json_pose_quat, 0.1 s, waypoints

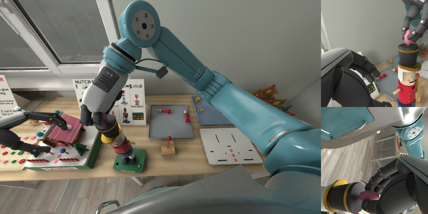R 319 79 399, 24 40 -88, -80 59 5, 15, tips 16 31 124, 24 61 126, 7 61 125. L 334 238 333, -25 -62 -74, -75 61 -26, 50, tips 15 -14 124, 24 -80 126, 7 -79 125. Base. Head -16 48. Camera 111 -22 624, 64 -18 -74, -28 -96 0
{"right": {"position": [0.319, 0.079, 0.399], "rotation": [0.202, -0.432, 0.869, 0.131], "gripper": 0.015, "thumb": [0.016, 0.031, 0.124], "index": [0.024, 0.061, 0.126], "middle": [0.007, 0.061, 0.125]}, "left": {"position": [0.334, 0.238, 0.333], "rotation": [0.251, 0.362, -0.860, 0.256], "gripper": 0.050, "thumb": [0.015, -0.014, 0.124], "index": [0.024, -0.080, 0.126], "middle": [0.007, -0.079, 0.125]}, "base": [0.000, 0.000, 0.000], "head": [-0.279, 0.839]}

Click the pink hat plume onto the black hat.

{"right": {"position": [0.319, 0.079, 0.398], "gripper": 0.000, "thumb": [0.016, 0.042, 0.121], "index": [0.023, 0.053, 0.123], "middle": [0.006, 0.058, 0.124]}, "left": {"rotation": [0.254, 0.365, -0.858, 0.257], "thumb": [0.015, -0.013, 0.124]}, "base": [0.000, -0.001, 0.000], "head": [-0.267, 0.832]}
